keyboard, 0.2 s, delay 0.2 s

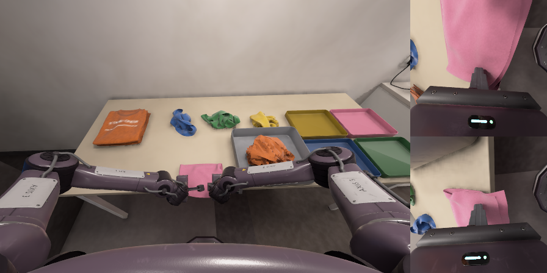R 49 736 298, 0 86 51, 0 51 -86, 0. L -109 736 291, 0 86 50, 1 50 -86, 0. Base. Head 0 50. Camera 754, -1 77 64, 100 1 0

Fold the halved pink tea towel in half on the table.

R> d1 s3 L> f1 s5
